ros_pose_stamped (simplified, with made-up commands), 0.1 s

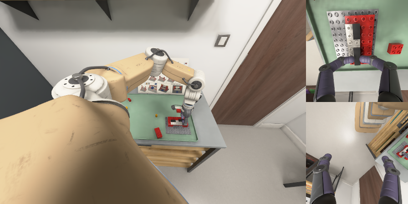R 282 -201 420, 0 0 -100, 0 100 0, 126, tips 0 -74 146, 0 74 147. L 421 282 54, 1 0 -100, 57 82 0, 10, tips 0 14 129, 0 -13 130. Base. Head 58 46. Camera 61 69 614, 37 59 -72, 84 -54 0
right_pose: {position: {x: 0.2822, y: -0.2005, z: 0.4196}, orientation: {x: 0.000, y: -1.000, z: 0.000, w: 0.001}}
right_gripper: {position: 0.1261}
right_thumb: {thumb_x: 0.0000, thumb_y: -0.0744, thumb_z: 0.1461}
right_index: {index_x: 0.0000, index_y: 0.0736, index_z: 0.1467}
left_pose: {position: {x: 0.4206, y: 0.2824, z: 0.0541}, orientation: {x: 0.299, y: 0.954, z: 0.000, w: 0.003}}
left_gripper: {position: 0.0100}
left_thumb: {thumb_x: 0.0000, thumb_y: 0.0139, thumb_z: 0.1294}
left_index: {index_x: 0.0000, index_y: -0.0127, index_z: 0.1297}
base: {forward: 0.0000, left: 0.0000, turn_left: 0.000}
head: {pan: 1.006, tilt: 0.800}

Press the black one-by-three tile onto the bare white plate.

right_pose: {position: {x: 0.2820, y: -0.2005, z: 0.4197}, orientation: {x: 0.000, y: -1.000, z: 0.000, w: 0.001}}
left_pose: {position: {x: 0.4201, y: 0.2837, z: 0.0536}, orientation: {x: 0.298, y: 0.954, z: 0.000, w: 0.003}}
left_gripper: {position: 0.0000}
left_thumb: {thumb_x: 0.0000, thumb_y: 0.0122, thumb_z: 0.1284}
left_index: {index_x: 0.0000, index_y: -0.0105, index_z: 0.1288}
